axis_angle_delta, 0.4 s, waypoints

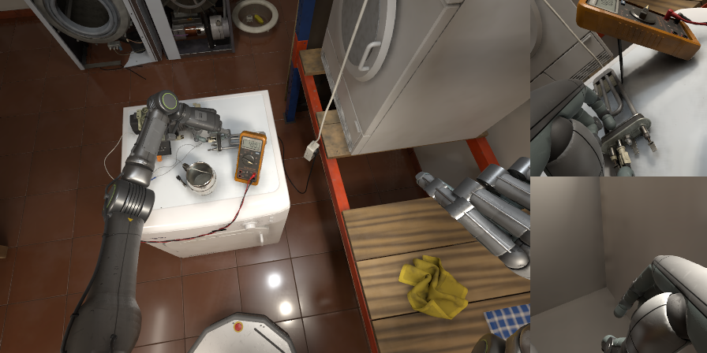R 578 60 663, 30 88 -36, -51 47 72, 14, tips 18 33 148, 18 79 149, 7 52 88, -12 48 78, -25 47 71. L 696 621 18, 2 -3 -100, -67 74 -4, 34, tips 18 -21 133, 18 -92 134, 8 -54 75, -12 -51 66, -26 -50 61. Camera 372 153 965, 31 22 -93, 59 -81 1

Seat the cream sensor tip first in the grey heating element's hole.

right position: 0.1 0.0 0.0; rotation: 0.94 -0.19 -0.29 0.2; gripper: 1.4; thumb: 0.0 0.0 0.0; index: 0.0 -0.1 0.0; middle: 0.0 0.0 0.0; ring: 0.0 0.0 0.0; little: 0.0 0.0 -0.1
left position: 0.0 0.1 0.1; rotation: 0.30 0.91 0.30 0.1; gripper: 1.9; thumb: 0.0 -1.1 -0.2; index: 0.2 1.2 -0.3; middle: 0.0 -0.1 -0.1; ring: 0.0 0.0 0.0; little: 0.1 0.0 -0.1
